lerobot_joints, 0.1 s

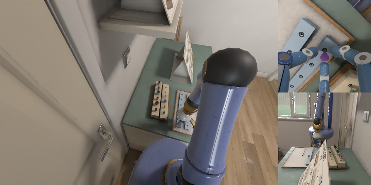R joints -15 29 -17 135 27 18 -123, 379 0 55, 0 0 -100, -13 99 0, 27, tips 0 -21 147, 19 11 147, -19 11 147. Torso joints 586. Base. Camera 11 172 782, 57 17 -80, 28 -96 0
{"j1.pos": -15.2, "j2.pos": 29.4, "j3.pos": -16.8, "j4.pos": 135.1, "j5.pos": 26.7, "j6.pos": 18.5, "j7.pos": -122.6, "grip.pos": 19, "thumb_x.pos": 0.0, "thumb_y.pos": -21.3, "thumb_z.pos": 146.5, "index_x.pos": 18.7, "index_y.pos": 11.0, "index_z.pos": 147.1, "middle_x.pos": -18.6, "middle_y.pos": 10.5, "middle_z.pos": 147.1, "t1.pos": 586.1, "forward.pos": 0.0, "left.pos": 0.0, "turn_left.pos": 0.0}

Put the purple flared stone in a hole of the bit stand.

{"j1.pos": -15.1, "j2.pos": 29.3, "j3.pos": -16.7, "j4.pos": 135.2, "j5.pos": 26.8, "j6.pos": 18.4, "j7.pos": -122.7, "grip.pos": 16, "thumb_x.pos": 0.0, "thumb_y.pos": -19.3, "thumb_z.pos": 146.5, "index_x.pos": 15.7, "index_y.pos": 9.0, "index_z.pos": 146.1, "middle_x.pos": -15.6, "middle_y.pos": 8.5, "middle_z.pos": 146.1, "t1.pos": 586.1, "forward.pos": 0.0, "left.pos": 0.0, "turn_left.pos": 0.0}
